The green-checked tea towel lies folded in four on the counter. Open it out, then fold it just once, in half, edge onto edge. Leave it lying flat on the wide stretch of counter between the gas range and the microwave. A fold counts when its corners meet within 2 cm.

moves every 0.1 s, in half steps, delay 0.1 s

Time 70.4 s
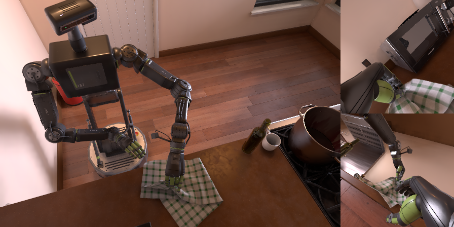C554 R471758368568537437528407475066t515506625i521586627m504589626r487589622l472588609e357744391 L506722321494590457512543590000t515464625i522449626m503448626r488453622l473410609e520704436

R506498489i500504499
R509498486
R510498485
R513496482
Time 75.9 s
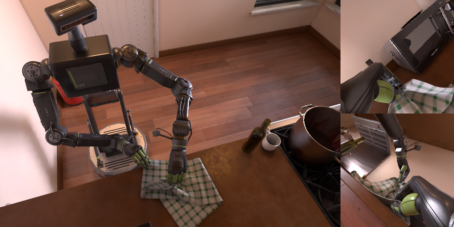C554 R480751355568536436537408487000t515538626i521549625m504548626r487547622l473548609e364737384 L509719322494589455509545589000t515464625i522449626m503448626r488453622l473410609e521704439

R494480497486494508500 L507484510497496500500
R494478497486494508500 L507484510
R497478497487496510500t501509497 L510482510497498500500
R499476496487496510500 L511480511496496499500
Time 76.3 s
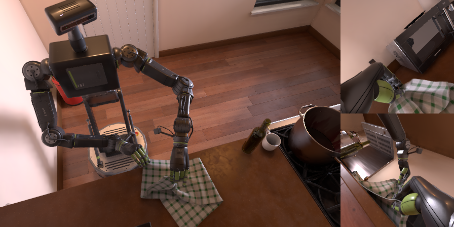C554 R480747355568535436543410497000t515538626i522550625m504548626r487547622l473548609e361734380 L511717324495588454507547588000t515464625i522449626m503448626r488453622l473410609e522703441

R497474494486494511500 L513480513496496499500
R496470496483494511500 L513480513496496501500
R496468496483494511500e495472474 L514478514496496501500
R497466494481494513500 L515476516494496500500
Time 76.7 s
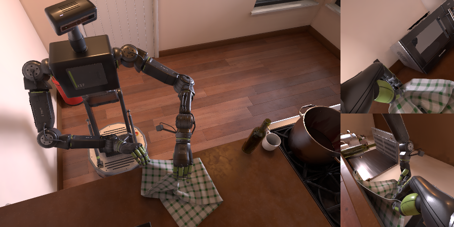C554 R480742353568533434551414509000t515538625i521549625m504548626r487547622l473548609e359730376 L515713326497587451505549587000t515464625i522449626m503448626r488453622l473410609e523702444

R499464496480494514500 L520472517494496500500
R499462496480494514500 L524470521494494500500
R500458492479494515500 L525468523493494501500
R499452490476494515500 L529466524492494500500
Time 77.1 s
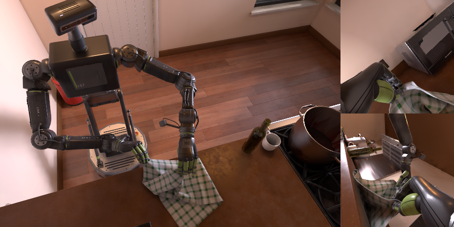C554 R480735352567530433558422523000t515538625i521549625m504548626r487547622l473548609e358723371 L519707329498585447501553585000t515464625i522449626m503448626r488453622l473410609e525700448

R497448489476494515500e498444469 L534464526492494500500
R499446487474494517500 L536460529492494500500
R500442489473492518500 L538458530490494501500
R499442490473492518500 L541458533490492501500
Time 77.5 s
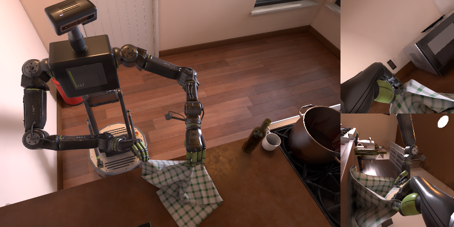C554 R480724349567526430566436540000t515538625i521549625m504548626r487547622l473548609e357712364 L527700335501581442497558581000t515464625i522449626m503448626r488453622l473410609e527698454

R497436489473494518500 L542454534490492501500
R499434490473494518500e504404476 L542450534490492501500
R499432490472494519500 L543450536489492503500
R500432492472496519500 L541450536489492503500
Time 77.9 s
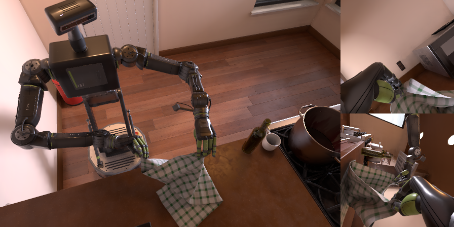C554 R481711346567520429571455555000t514538625i521549625m504548626r487547622l473548609e356694358 L537690341503577436492564576000t515464625i522449626m503448626r488453622l473410609e529694462

R500430494472498519500 L541448536489492503500
R500430497472498519500 L538446533489492503500
R499430496472498519500t501510497 L534446531489490503500
R499432499473500518500t501509498e517390523 L531448529490490504500
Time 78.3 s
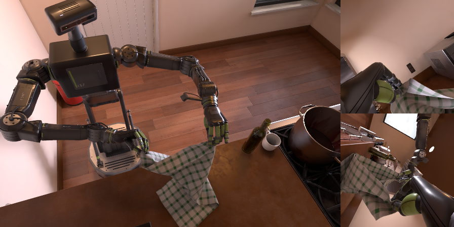C554 R481696345567514427574479564000t514538625i521549625m504548626r487547622l473548609e358671357 L547679348506571430486570570000t515464625i522449626m503448626r488453622l473410609e530691468

R500432500472502517500t501510497 L529448527490488507500
R501434501472502517500 L528450529489488508500
R503434500472502519500t501509497 L528450529489488508500
R501432501473502518500 L529448527489488508500
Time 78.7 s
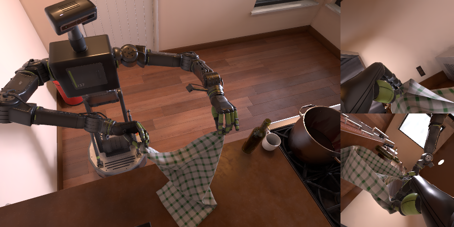C554 R482682344565507424576504565000t514538625i521549625m504548626r487547622l473548609e361649364 L554668354508565425477575562000t515464625i522449626m503448626r488453622l473410609e531687473

R501432501473504515500t501510497 L527446527489488508500
R500434500473504515500t501509498 L525446526489488508500
R500434503474504517500 L522446523491488508500
R500432503476504515500 L520444523490488507500
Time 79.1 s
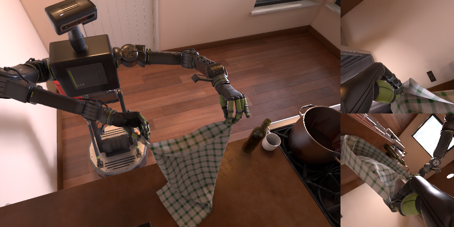C554 R483668344563499422575527560000t514538625i521549625m504548626r487547622l473548609e364630375 L561657360511560420466578553000t515464625i522449626m503448626r488453622l473410609e531685474

R501430501476504512500 L518444521489490506500
R500430500477504511500 L518444521489492506500
R499430501479504513500 L514442520490492504500
R500430503480504511500 L513442519491492503500e502490487
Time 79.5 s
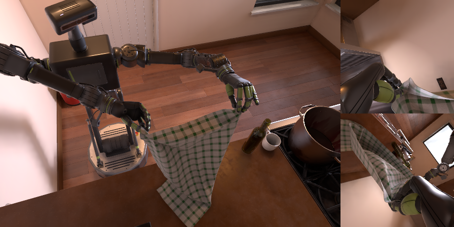C554 R484653344561491421573545552000t514538626i521549625m504548627r487547622l473548609e368618389 L567646364514554417458579544000t515464625i522449626m503448626r488453622l473410609e531684473

R500430503480504508500 L508442517490494501500
R497430503482504507500 L507438518489496500500
R497428506482506507500 L505436517489496500500
R497428506483506505500 L506436514489494497500
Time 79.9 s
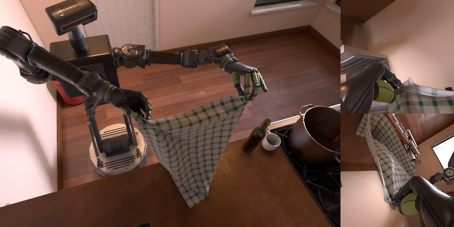C554 R484637344560484422571557542000t514538626i521549625m504548627r487547622l473548609e371612401 L570633367517548414455582537000t515464625i522449626m503448626r488453622l473410609e531682469

R497426506483504503500 L504434513487494496500
R499426504483504503500 L503434514487494496500
R499428504483506503500 L500434514489494497500
R497430506484506501500 L501434513489496497500
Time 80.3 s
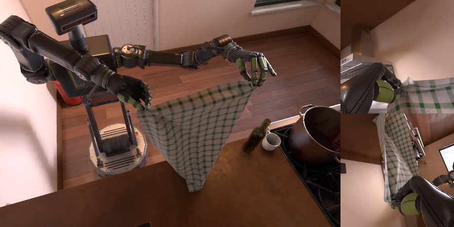C554 R485622344558476422570564532000t514538626i521549625m504548627r487547622l473548609e373609410 L572619370521540411456585528000t515464625i522449626m503448626r488453622l473410609e531680463

R496430507483506500500e515498516 L501434513487496496500
R496430504483506500500 L500434511487496496500
R496432504486504500500t501509497 L498436510489496494500
R496436507486504500500e513506499 L498438510489496494500
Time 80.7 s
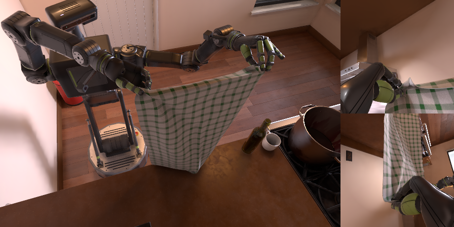C554 R485606345555467423570568520000t514538626i521549625m504548627r487547622l473548609e376608415 L573605372525532408457588519000t515464625i522449626m503448626r488453622l473410609e530675457

R497436508486504500500 L500440511489494494500
R497436506486504500500e514510489 L498440513489494494500
R496442504489504500500 L497444511490496496500
R494462503493504499500e511508489 L497464508493498499500
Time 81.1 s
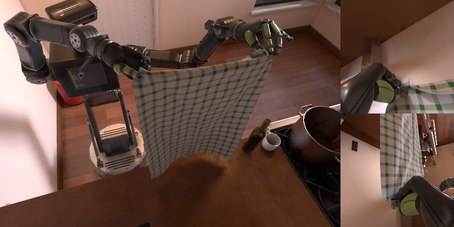C554 R485593346553459425570570511000t514538625i521549625m504548626r487547622l473548609e377609414 L574592374529523407460591510000t515464625i522449626m503448626r488453622l473410609e528669451

hold
hold
hold
hold
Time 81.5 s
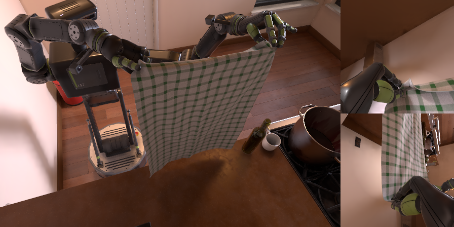C554 R485588346551457426571570508000t514538625i521549625m504548626r487547622l473548609e378610413 L574588375530520407461592507000t515464625i522449626m503448626r488453622l473410609e528667449

hold
L494496503
R493498504 L493496501
R493498504
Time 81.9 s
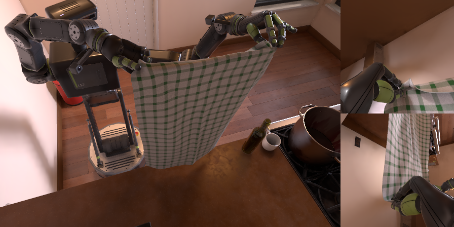C554 R485588346551457426571570508000t514538625i521549625m504548626r487547622l473548609e378610413 L574588375530520407461592507000t515464625i522449626m503448626r488453622l473410609e528667449

hold
hold
hold
hold
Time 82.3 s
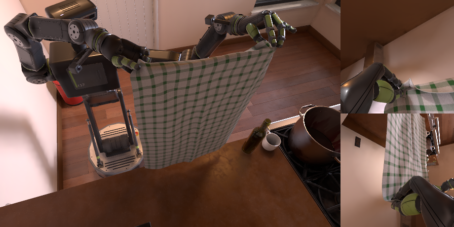C554 R484588347551457426571570508000t514538625i521549625m504548626r487547622l473548609e378609413 L574588375530520407461592507000t515464625i522449626m503448626r488453622l473410609e528667449

hold
hold
hold
hold
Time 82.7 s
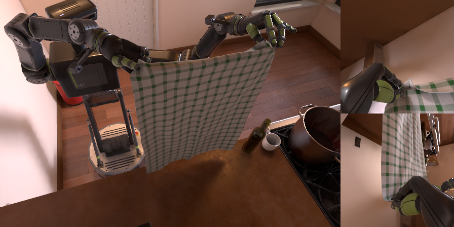C554 R484588347551457426571570508000t514538625i521549625m504548626r487547622l473548609e378609413 L574588375530520407461592507000t515464625i522449626m503448626r488453622l473410609e528667449

hold
hold
hold
hold
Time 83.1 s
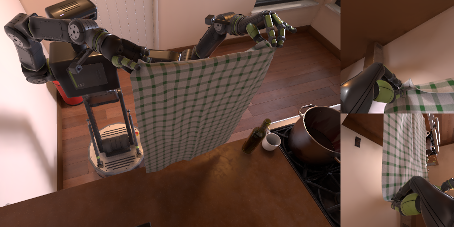C554 R484588347551457426571570508000t514538625i521549625m504548626r487547622l473548609e378609413 L574588375530520407461592507000t515464625i522449626m503448626r488453622l473410609e528667449

hold
hold
hold
hold
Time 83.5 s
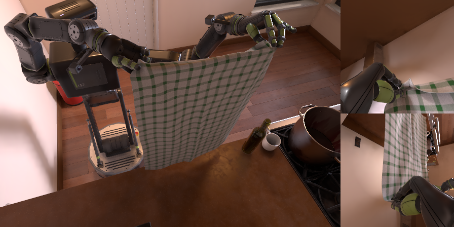C554 R484588347551457426571570508000t514538625i521549625m504548626r487547622l473548609e378609413 L574588375530520407461592507000t515464625i522449626m503448626r488453622l473410609e528667449

hold
hold
hold
hold
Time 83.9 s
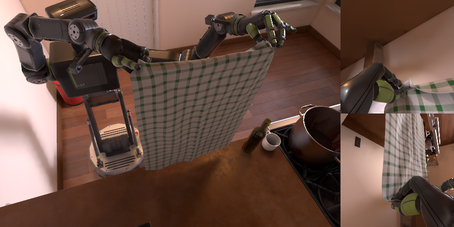C554 R484588347551457426571570508000t514538625i521549625m504548626r487547622l473548609e378609413 L574588375530520407461592507000t515464625i522449626m503448626r488453622l473410609e528667449

hold
hold
hold
hold
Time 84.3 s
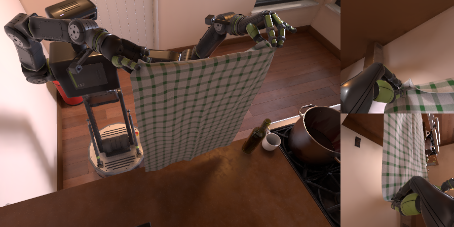C554 R484588347551457426571570508000t514538625i521549625m504548626r487547622l473548609e378609413 L574588375530520407461592507000t515464625i522449626m503448626r488453622l473410609e528667449

hold
hold
hold
hold
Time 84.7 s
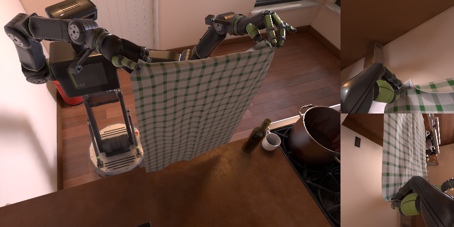C554 R484588347551457426571570508000t514538625i521549625m504548626r487547622l473548609e378609413 L574588375530520407461592507000t515464625i522449626m503448626r488453622l473410609e528667449

hold
hold
hold
hold
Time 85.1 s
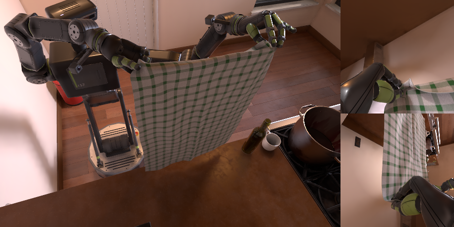C554 R484588347551457426571570508000t514538625i521549625m504548626r487547622l473548609e378609413 L574588375530520407461592507000t515464625i522449626m503448626r488453622l473410609e528667449

hold
hold
hold
hold
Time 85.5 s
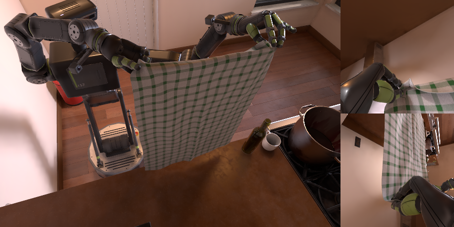C554 R484588347551457426571570508000t514538625i521549625m504548626r487547622l473548609e378609413 L574588375530520407461592507000t515464625i522449626m503448626r488453622l473410609e528667449

hold
hold
hold
hold
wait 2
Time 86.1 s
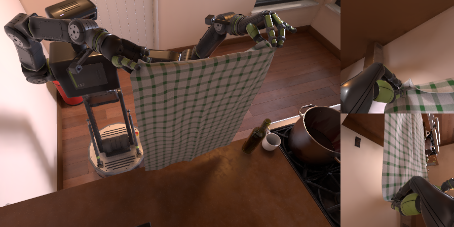C554 R484588347551457426571570508000t514538625i521549625m504548626r487547622l473548609e378609413 L574588375530520407461592507000t515464625i522449626m503448626r488453622l473410609e528667449

hold
hold
hold
hold
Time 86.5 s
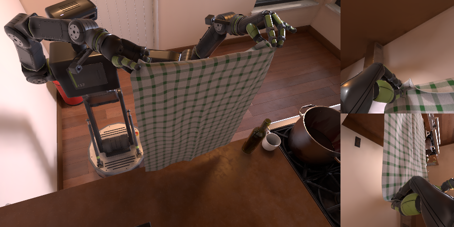C554 R484588347551457426571570508000t514538625i521549625m504548626r487547622l473548609e378609413 L574588375530520407461592507000t515464625i522449626m503448626r488453622l473410609e528667449

hold
hold
hold
hold
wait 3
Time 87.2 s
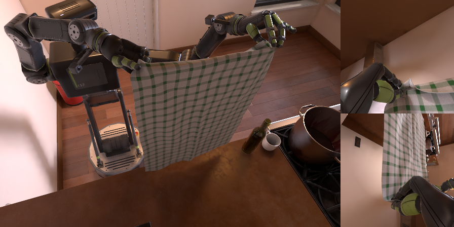C554 R484588347551457426571570508000t514538625i521549625m504548626r487547622l473548609e378609413 L574588375530520407461592507000t515464625i522449626m503448626r488453622l473410609e528667449

hold
hold
hold
hold
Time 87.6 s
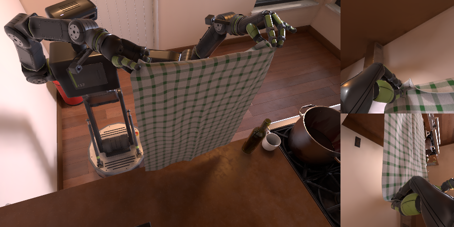C554 R484588347551457426571570508000t514538625i521549625m504548626r487547622l473548609e378609413 L574588375530520407461592507000t515464625i522449626m503448626r488453622l473410609e528667449

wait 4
R493498504 L494496506
R490500515494496497500 L490498518499496499500
R486500531487492496500 L487500532499492499500
R483502539486490494500 L484500541499492499500
R484502541486490494500 L483500542497492497500
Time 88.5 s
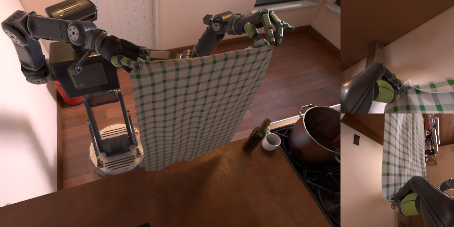C554 R484588349553453429572569507000t514538625i521549625m504548626r487547622l473548609e375607416 L573588378533520408461592506000t515464625i522449626m503448626r488453622l473410609e528669452

R484502538486490494500 L483500539497490497500
R485504537486488494500 L484502535499490499500
R484506535487488493500e481492515 L484502535499492499500e505512537
R483506537489490494500e470492498 L481504541499492499500
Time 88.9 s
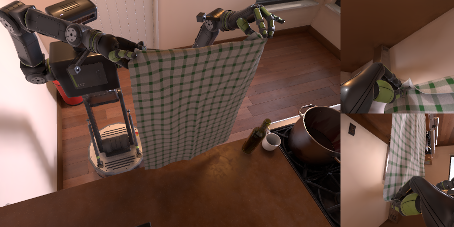C554 R481589358556443439574567506000t514538625i521549625m504548626r487547622l473548609e370604424 L570589387539517410462592501000t515464625i522449626m503448626r488453622l473410609e530672458

R478508541487490496500 L478506546499492499500
R480510545487490496500e465494487 L478508546499494499500
R481510546487488496500 L480508548499494499500
R483510545487488496500 L483510548500492500500
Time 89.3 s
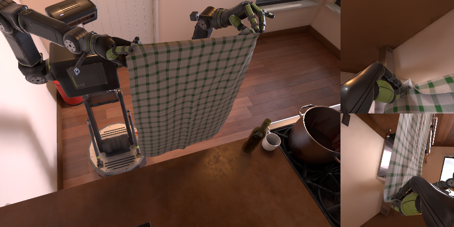C554 R478591367558436449576564506000t514538625i521549625m504548626r487547622l473548609e362602423 L567590396545516412463593498000t515464625i522449626m503448626r488453622l473410609e531675468

R481510546487488496500t501510497i499496499e469500480 L481510546500492500500
R481510546486488497500t501509497 L481510546499494499500
R483516537483484497500t501510497e469512446 L481512541499490499500
R484520530482480496500t501509498e473524418 L483516531500488500500
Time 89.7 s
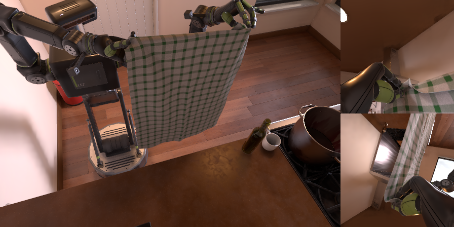C554 R475594378560430461578563507000t514539625i521550626m504548626r487547622l473548609e354602418 L564593406550515415463593494000t515464625i522449626m503448626r488453622l473410609e530676482

R491518503489488497500e485526425 L491516503501492501500
R505514473t501510497 L505514473
R526510424503506500500t501509497e514512475 L525512422503500503500e516512422
R544508379507512499500e556536437 L542508375
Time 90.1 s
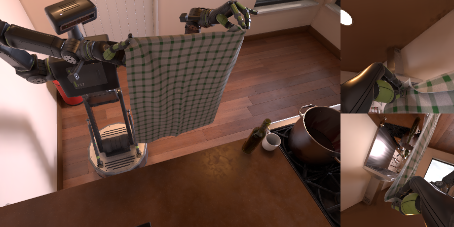C554 R473597379561426472578562508000t514539625i521550626m504549627r487547622l473548609e351607404 L562597408555515418464593492000t515464625i522449626m503448626r488453622l473410609e529675489

R552506353509514497500 L544504348
R545510349510514499500t501510497 L540508346
R535510367507514499500t501511497i499494498m500496498 L534508363501498499500e483490385
R529508387507512499500t501512497 L531506386501498499500
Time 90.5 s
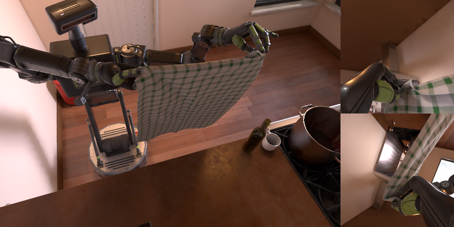C554 R484600350558428462579561504000t514539625i521550626m504548627r487547622l473548609e364617389 L573600378554517418462592494000t515464625i522449626m503448626r488453622l473410609e530677458

R531506397506512500500t502513496i499493498 L532504399
R528496411504510499500t502514495i500493497m501495497 L529498410
R512466455500506494500 L515466455494500497500
R494442497496502490500 L497440503492500494500
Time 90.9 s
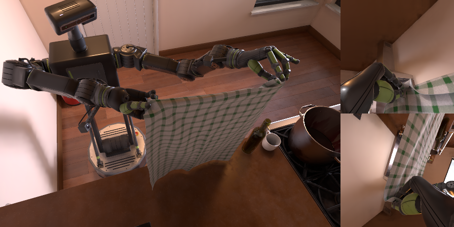C554 R492601326554429455580560500000t514540625i521551626m503548626r487547622l473548609e378631380 L580601354555518418462592495000t515464625i522449626m503448626r488453622l473410609e524673438

R486444525494500491500t501513496 L487442530492500494500
R487488530499498499500t501509497i499494498m501496498 L487486530497500500500
R491582514508500511500t501508498i499495499e476498490 L496580513511500509500e522550537
R499664496515500521500 L504662493522500514500
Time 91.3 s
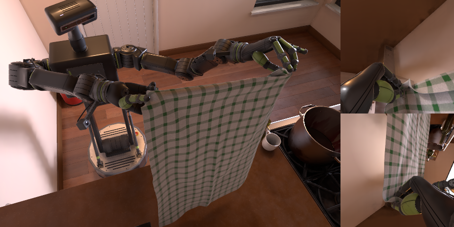C554 R491593327551426456582557498000t515540625i522551626m504549626r487547622l473548609e379630382 L579593356555513417464593491000t515464625i522449626m503448626r488453622l473410609e523668436

R497704500519498528500e465524464 L504702499528504517500e533586597
R486714525521496533500t501510497 L493716524531510520500
R474712553519494534500t501511496i499495498 L480716554534512523500e519538663
R464680586507490538500t501512496m500496498 L469686586534510523500
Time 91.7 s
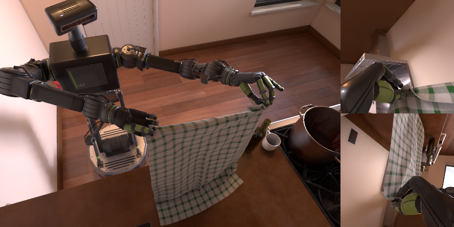C554 R491635328565444448569572508000t515539626i522550625m504548626r487547622l473548609e371633376 L580634357549535421453588510000t515464625i522449626m503448626r488453622l473410609e530686457

R458650606492488544500t501514496i499494498 L465652607531508523500
R455634611497486542500t502515495i499494498m500496498 L461636614531508523500
R459632610508486537500 L462636610531508523500
R465620593515488530500 L468624596529508522500
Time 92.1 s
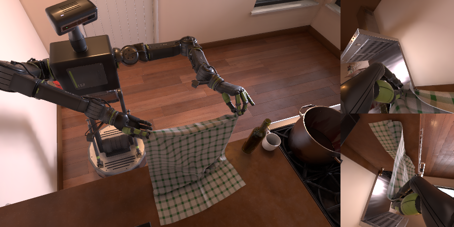C554 R483672350582467454543589514000t514539625i521549625m504548626r487547622l473548609e368628379 L573671378537559429441575532000t515464625i522449626m503448626r488453622l473410609e527673494

R474600573515492524500e521506502 L477606576525506520500
R484564547510494516500t502514496 L485566548515504513500
R493522521t501511497i499496498m500497498 L493524521
R497500506t501510497
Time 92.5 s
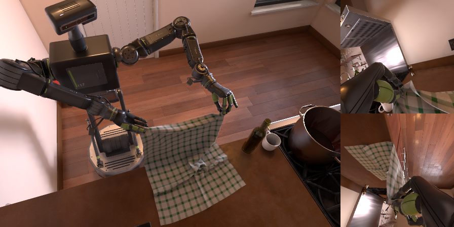C554 R478694366589486457526594524000t514539625i521549625m504548626r487547622l473548609e371629379 L567694394526574438435561545000t515464625i522449626m503448626r488453622l473410609e519661508

Rt501509498i500496499m500497499 L496498504
Rt501509497 L496498504501500501500
hold
hold
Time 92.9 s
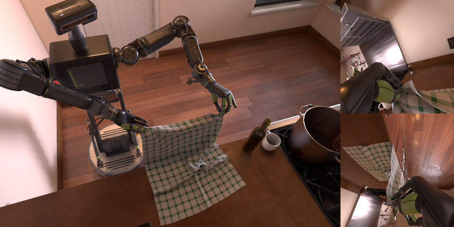C554 R478695367590487458525594525000t514539626i522550626m503548626r487547622l473548609e371629379 L567695395525575439434559546000t515464625i522449626m503448626r488453622l473410609e518660508

L497496500
L497496500
hold
R497498500
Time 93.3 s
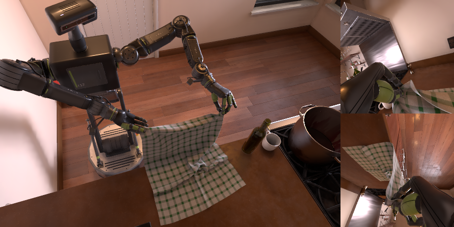C554 R478695367590487458525594525000t514538625i522550626m503547626r487547622l473548609e371629379 L567695395525575439434559546000t515464625i522449626m503448626r488453622l473410609e518660508

hold
R499498501
R499498501
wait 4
R493496510499498501500 L494492511
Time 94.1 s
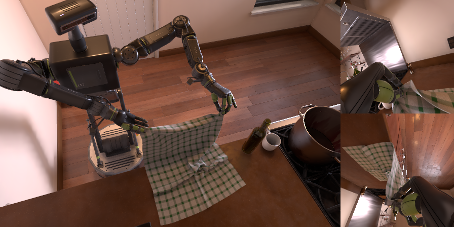C554 R478695366590487458525594525000t514538625i522550626m503547626r487547622l473548609e371629379 L567695395525575439434559546000t515464625i522449626m503448626r488453622l473410609e518660508

R490492518497496500500 L491486523499502499500
R487490527497494500500 L488480531499504499500
R487488530497494500500 L484478535499506499500
R487486535496492499500 L484478541500506500500
